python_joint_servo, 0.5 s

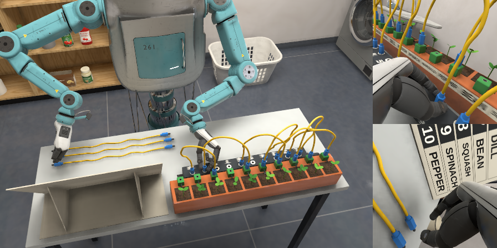R joints 51 78 -88 123 2 -72 65, 391 -450 54, 3 -57 -82, 100 1 3, 12, tips 15 27 124, 16 66 125, 6 43 74. L joints 39 20 -73 93 -26 -79 157, 550 83 48, 72 -39 -57, -48 -87 -1, 3, tips 15 -34 125, 16 -60 126, 7 -43 74. Torso joints 332. Base. Camera 1203 -108 987, -68 13 -72, 20 98 -1
right.servo_j([0.895, 1.364, -1.544, 2.152, 0.035, -1.254, 1.128])
right.gripper.move(0.012)
right.move_thumb(0.015, 0.027, 0.124)
right.move_index(0.016, 0.066, 0.125)
right.move_middle(0.006, 0.043, 0.074)
left.servo_j([0.687, 0.351, -1.279, 1.620, -0.459, -1.387, 2.732])
left.gripper.move(0.003)
left.move_thumb(0.015, -0.034, 0.125)
left.move_index(0.016, -0.060, 0.126)
left.move_middle(0.007, -0.043, 0.074)
torso.move(0.332)
base.move(0.000, 0.000, 0.000)

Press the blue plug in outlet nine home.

right.servo_j([0.896, 1.362, -1.544, 2.150, 0.035, -1.253, 1.127])
right.move_index(0.015, 0.066, 0.125)
left.servo_j([0.678, 0.344, -1.282, 1.587, -0.472, -1.364, 2.750])
left.gripper.move(0.000)
left.move_thumb(0.020, -0.070, 0.105)
left.move_index(0.024, -0.022, 0.104)
left.move_middle(0.007, -0.043, 0.069)
